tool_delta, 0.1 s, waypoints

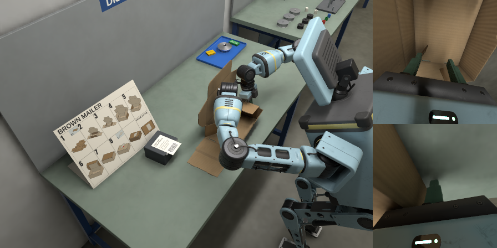R 320 1072 1155, 21 96 -15, 55 1 83, 0. L 160 1015 981, -2 100 1, 78 3 -63, 63. Base. Camera 1102, -1 72 70, 100 2 0

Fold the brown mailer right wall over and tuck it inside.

R498500523499498500500 L499499506498500500501 B501500500
